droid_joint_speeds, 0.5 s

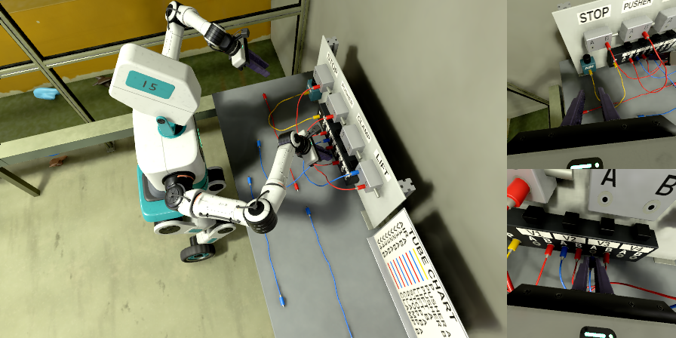R joints 117 35 -112 101 -109 63 72, 624 -152 934, 67 1 -75, 2 -100 0, 14. L joints 139 56 -95 121 -84 83 57, 462 201 1099, 67 -10 -74, -15 -99 0, 33. Torso joints 230. Base. Camera 226 -708 2109, 8 44 -90, 97 -24 -3

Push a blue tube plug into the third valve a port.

[-0.06, -0.08, 0.02, -0.21, 0.03, -0.05, -0.12, 1.00, -0.01, 0.00, 0.00, -0.01, 0.00, 0.00, 0.00, 0.74, 0.000, 0.000, 0.000, 0.000]
